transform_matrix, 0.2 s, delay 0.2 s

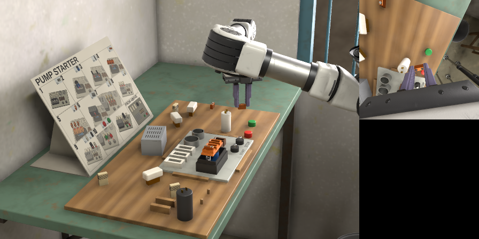R 667 -196 100, 0 -1 -100, -78 -63 1, 23. Camera -35 1311 791, 48 -78 -41, -86 -51 -3
matrix: 0.630 -0.777 -0.002 0.667 -0.777 -0.629 -0.012 -0.196 0.008 0.009 -1.000 0.100; gripper: 0.023

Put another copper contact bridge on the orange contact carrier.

matrix: 0.425 -0.905 -0.003 0.650 -0.905 -0.425 -0.005 -0.075 0.004 0.005 -1.000 0.120; gripper: 0.014
